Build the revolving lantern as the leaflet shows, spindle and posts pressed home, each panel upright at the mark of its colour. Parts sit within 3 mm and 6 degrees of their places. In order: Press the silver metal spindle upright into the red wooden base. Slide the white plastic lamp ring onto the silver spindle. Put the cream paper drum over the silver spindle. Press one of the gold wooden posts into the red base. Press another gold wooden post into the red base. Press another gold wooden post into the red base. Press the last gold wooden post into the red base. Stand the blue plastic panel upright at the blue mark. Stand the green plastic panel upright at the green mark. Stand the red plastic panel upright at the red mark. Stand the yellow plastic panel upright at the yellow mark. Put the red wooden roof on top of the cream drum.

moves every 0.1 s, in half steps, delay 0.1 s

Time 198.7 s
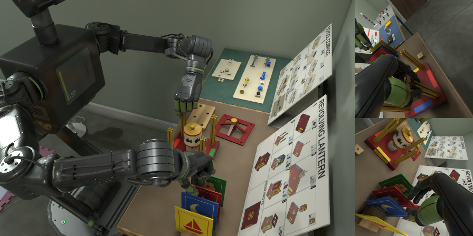C541 R511648357529595489537500593015t514532624i523562625m506561625r490540566l479539559e419619346 L503656438499600496538504593003t516466624i521442626m507455563r490457556l478458551e497640526

L497498503
L497498503
L497496503
Lt505481493i498521491
L497494503
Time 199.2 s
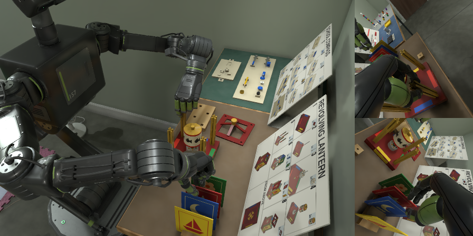C541 R511648357529595489537500593015t514532624i523562625m506561625r490540566l479539559e419619346 L503656438499600497538504593003t517466624i521442626m507455563r490457556l478458551e497640526

hold
Lt499484494i494510495
Li495504498
Lt502490496
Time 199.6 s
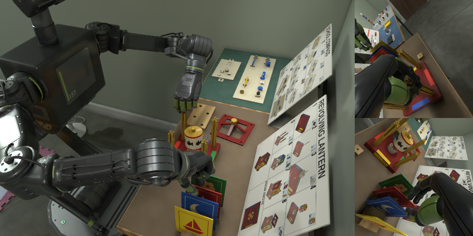C541 R511648357529595489537500593015t514532624i523562625m506561625r490540566l479539559e419619346 L503656438499600497538504592000t514457621i522454622m507455563r490457556l478458551e497639526

Lt503509503i496494504m500502511r500502510l501503509
hold
Lt503508503i498496503
L499496503t502495500i500502499r500500502l500500502
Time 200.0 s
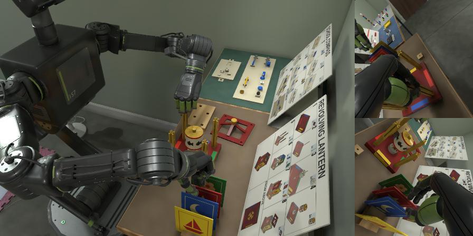C541 R511648357529595489537500593015t514532624i523562625m506561625r490540566l479539559e419619346 L503656438499600497538504592000t515464624i517450625m507457573r490460565l479461559e497639526

L498494505t501486497i501509496m500500498r500500497l500499498
L497492508t501482495i502513494m500500497l501500497
L494490507m500500497l501499497
Lt501486496i501507497m500500497r500500497l501499498
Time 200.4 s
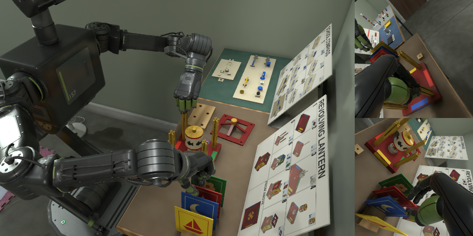C541 R511648357529595489537500593015t514532624i523562625m506561625r490540566l479539559e419619346 L502655439499600497538504592000t514462624i517453624m507457571r490460563l479461557e497639527

Lt502488497i501505498m500500497l500500498
Lt502489497i502508497m500500497l500500498
L498494501t501493498i501505498m500500499
L496486501502500499500t501497498i500501499m500500503r500500502l501500502
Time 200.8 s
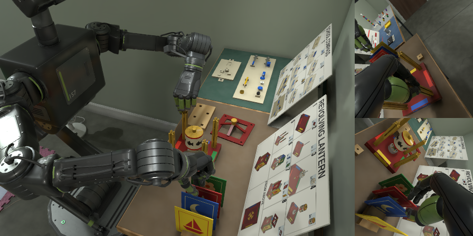C541 R511648357529595489537500593015t514532624i523562625m506561625r490540566l479539559e419619346 L502654439499600497538504592000t514459624i517449625m507457568r490460561l479460555e497639527

L495476504504498499500t500504500i499494500m500500506l500500502
L495470504504498499500t500502500i499496501r500500505l500501505
L499466507t500501500i500501500
L503464512502500499500t501495498i501507498r500500502l500500502
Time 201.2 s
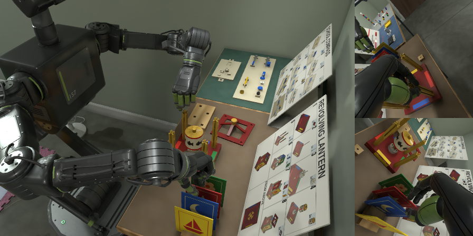C541 R511648357529595489537500593015t514532624i523562625m506561625r490540566l479539559e419619346 L502649440499600499537501593000t514461624i516444626m507457573r490460564l478461558e498636526

L512464519t501496499i501506498
L521466526502500499500t501500500i500499500
L532472531t500506501i499493501r500500501
L536480531t500504501i499494501
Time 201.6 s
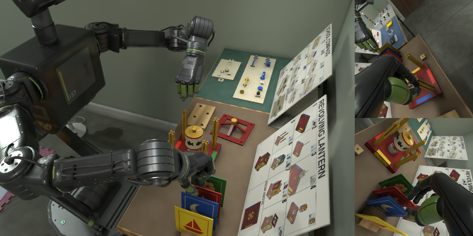C541 R511648357529595489537500593015t514532624i523562625m506561625r490540566l479539559e419619346 L505642444500600500537500593000t515460624i517447625m507457574r490460565l478461559e498632526

L535488529t500507501i499493500
L532492526t500502500i499498499
L533494523498500501500t500505500i499495499
L534496521t501501500i500498500
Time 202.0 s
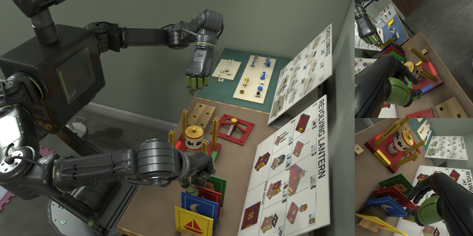C541 R511648357529595489537500593015t514532624i523562625m506561625r490540566l479539559e419619346 L513640449500600500537500593002t515466624i516441625m507457574r490460566l478461559e498630528

L536498520496498501500t500505500i499495500
L538500519496498500500t500503500
L540500519496498500500t500505500i500495500
L539500517494498502500t500502500i500497500
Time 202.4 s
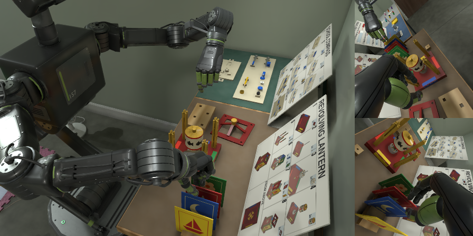C541 R511648357529595489537500593015t514532624i523562625m506561625r490540566l479539559e419619346 L521640453499600497536503593009t515470624i515436625m507457574r490460566l478461559e498630529

L539498512494498502500t500504500i500496500
L543498511492498501500t500502500
L545498510492496501500t500504500i500496500
L545500510493496503500i500498500
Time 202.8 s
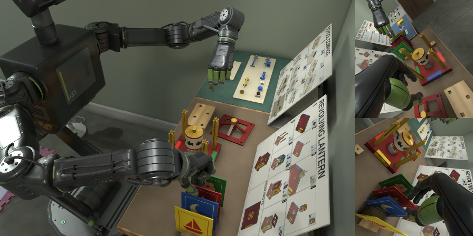C541 R511648357529595489537500593015t514532624i523562625m506561625r490540566l479539559e419619346 L531640456497600491534509593014t515474624i515432625m507457574r490460566l478461559e498629528

L546500508491496504500t501504500i500497500
L548500507490496502500t500503500
L543500506490496502500i500498500
L536498503492498501500t500502500i500498500
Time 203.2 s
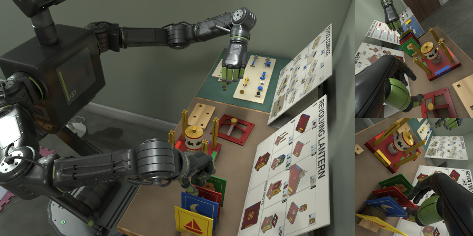C541 R511648357529595489537500593015t514532624i523562625m506561625r490540566l479539559e419619346 L541641457494599485531516594020t515478624i515429625m507457574r490460566l478461559e499628524

L527498502494498500500
L519496499496498500500
L511498500
hold
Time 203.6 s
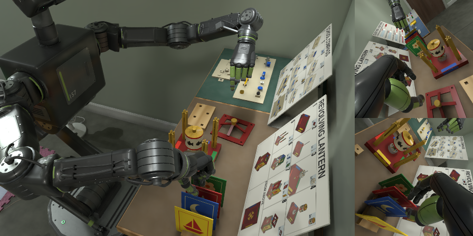C541 R511648357529595489537500593015t514532624i523562625m506561625r490540566l479539559e419619346 L547641457494598480530521593022t515479624i515428625m507457574r490460566l478461559e499625520

L496498501500500500500
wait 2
L499498503
hold
R500502500501500502500
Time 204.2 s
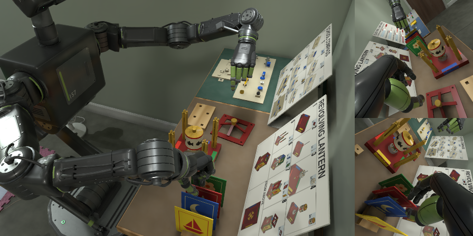C541 R511648357529595489537500593015t514532624i523562625m506561625r490540566l479539559e419619346 L547641457494598480530521593022t515479624i515427625m507457574r490460566l478461559e499624519

R502504499501500504500
R506506498502500506500
R507508497502498506500
R507510497502498506500
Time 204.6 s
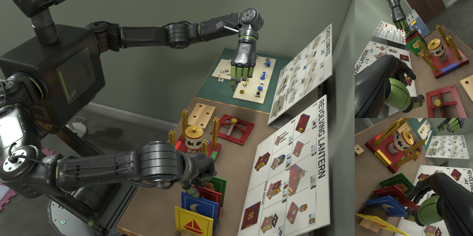C541 R511649356526596490538500593015t514532624i523562625m506561625r490540566l479539559e421619347 L547641457494598480530521593022t515479624i515427625m507457574r490460566l478461559e499624519

R503514497502500506500
R500514500
R496512501
R496510501498500501500
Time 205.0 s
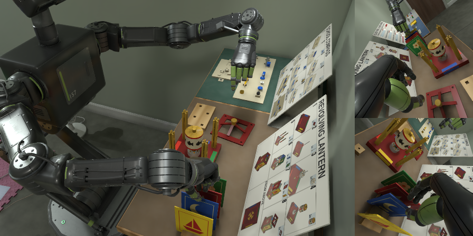C541 R513652356523597491537500593015t514532624i523562625m506561625r490540566l479539559e424620349 L547641457494598480530521593022t515479624i515427625m507457574r490460566l478461559e499624519

R498510501
R498508501500500500500
R498504501
R498500501
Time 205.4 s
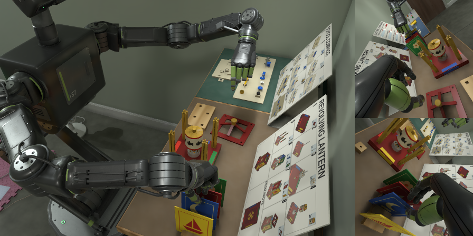C541 R513655356523597491537500593015t514532624i523562625m506561625r490540566l479539559e424621349 L547641457494598480530521593022t515479624i515427625m507457574r490460566l478461559e499624519

hold
R498498501
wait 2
R496502501
R496504500
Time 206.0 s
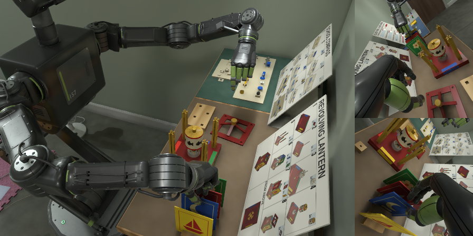C541 R513655356523597491537500593015t514532624i523562625m506561625r490540566l479539559e424622349 L547641457494598480530521593022t515479624i515427625m507457574r490460566l478461559e499624519

R497506497
R497506497
R497508499
R496508501
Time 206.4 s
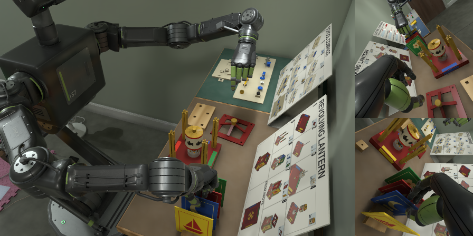C541 R512657355523597491537500593015t514532624i523562625m506561625r490540566l479539559e424623349 L547641457494598480530521593022t515479624i515427625m507457574r490460566l478461559e499624519

R496508501
R497506499
hold
hold
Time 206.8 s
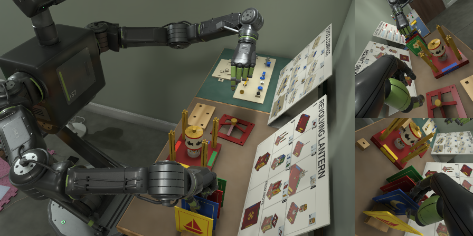C541 R512659355523597491537500593015t514532624i523562625m506561625r490540566l479539559e423624349 L547641457494598480530521593022t515479624i515427625m507457574r490460566l478461559e499624519

hold
Rt501506500i500496500m500496500
hold
Ri500496500m500496500
Rt500505500i500496500m500496500
Rt500504500i500496500m500496500
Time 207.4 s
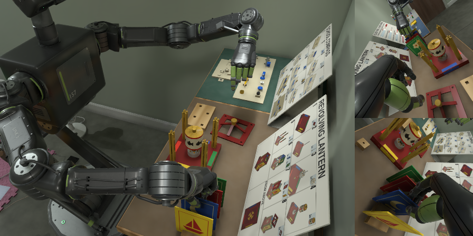C541 R512659355523597491537500593006t515537624i524558625m506557625r490540566l479539559e424624349 L547641457494598480530521593022t515479624i515427625m507457574r490460566l478461559e499624519

Rt500505500i500496500m500496500
Rt500501500i500495500m500498500
Rt500503499i500499500m500499500
Rt500508497i499498498m500498498r500500499l500500499
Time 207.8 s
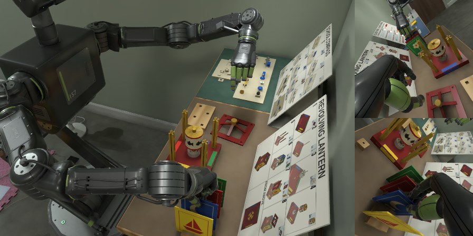C541 R512659355523597491537500593000t515539625i524554626m506554626r490540566l479539559e424624349 L547641457494598480530521593022t515479624i515427625m507457574r490460566l478461559e499624519

Rt501513496i499497498m500496498r500500497l500500497
Rt501513495i499495498m499495497l501500497
Rr500500497
R499496503t501511496m499494497r500500497l501501497
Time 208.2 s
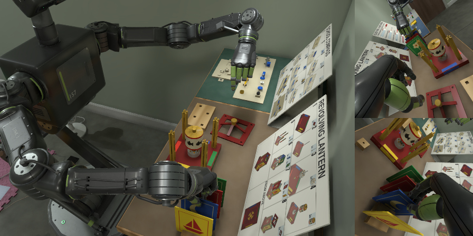C541 R512659355523597491537500593000t515542624i524555625m507555625r490540563l479539557e424624349 L547641457494598480530521593022t515479624i515427625m507457574r490460566l478461559e499624519

R499492503
R498490501r500500497
R497490499r500500497l500500498
R496486501
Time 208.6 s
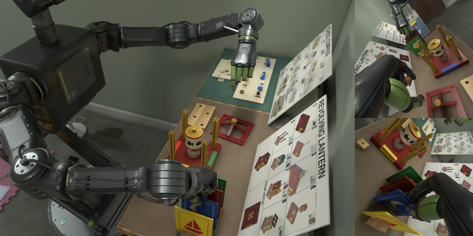C541 R512658355523597491537500593000t515541624i524554625m506554625r491540560l479540554e424623349 L547641457494598480530521593022t515479624i515427625m507457574r490460566l478461559e499624519

R496480501
R496478501r499501498l500501498
R496478501
R499478503
